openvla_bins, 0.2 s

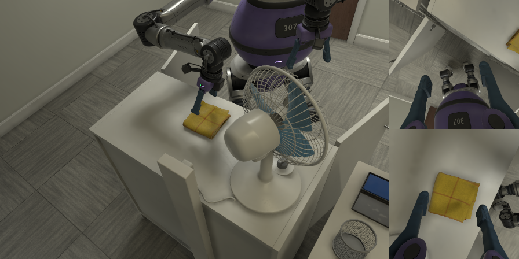R 35 -97 1038, -13 62 78, 55 -60 57, 100. L 348 -211 921, 13 65 75, -98 18 1, 100. Camera 1617, -13 -65 -75

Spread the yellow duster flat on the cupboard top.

133 124 141 127 140 120 158 128 128 128 128 128 128 255
